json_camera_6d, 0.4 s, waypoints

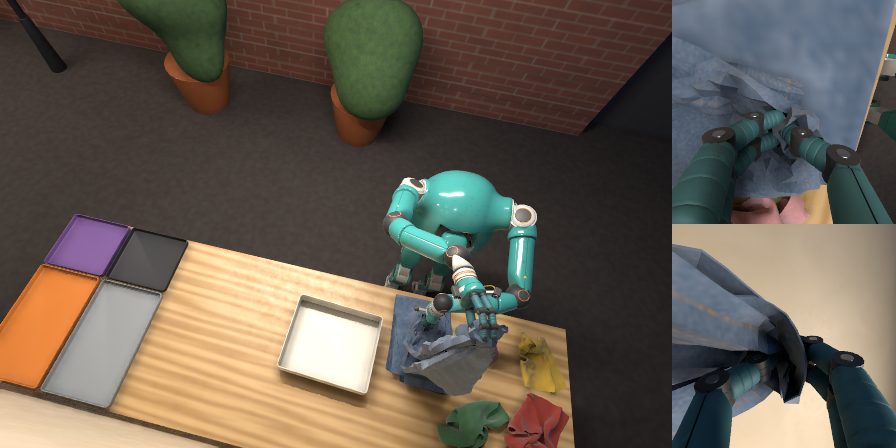R 348 258 857, 4 70 -71, 12 -71 -69, 1, tips 0 -9 143, 12 9 148, -12 9 149. L 395 416 1615, -6 48 87, 22 -85 48, 0, tips 0 3 145, 12 -8 147, -12 -11 146. Base. Camera 2483, 5 -48 -87
{"right": {"position": [0.348, 0.258, 0.857], "rotation": [0.992, 0.056, 0.116, 0.122, -0.709, -0.695], "gripper": 0.001, "thumb": [0.000, -0.009, 0.143], "index": [0.012, 0.009, 0.148], "middle": [-0.012, 0.009, 0.149]}, "left": {"position": [0.395, 0.416, 1.615], "rotation": [-0.974, -0.221, 0.059, 0.221, -0.848, 0.482], "gripper": 0.000, "thumb": [0.000, 0.003, 0.145], "index": [0.012, -0.008, 0.147], "middle": [-0.012, -0.011, 0.146]}, "base": [0.000, 0.000, 0.000]}

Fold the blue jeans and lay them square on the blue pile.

{"right": {"position": [0.348, 0.256, 0.857], "rotation": [0.991, 0.056, 0.117, 0.122, -0.713, -0.691], "gripper": 0.000, "thumb": [0.000, 0.014, 0.132], "index": [0.012, -0.015, 0.135], "middle": [-0.012, -0.015, 0.136]}, "left": {"position": [0.395, 0.416, 1.615], "rotation": [-0.973, -0.221, 0.058, 0.221, -0.847, 0.483], "gripper": 0.028, "thumb": [0.000, 0.026, 0.145], "index": [0.012, -0.025, 0.147], "middle": [-0.012, -0.026, 0.146]}, "base": [0.000, 0.000, 0.000]}
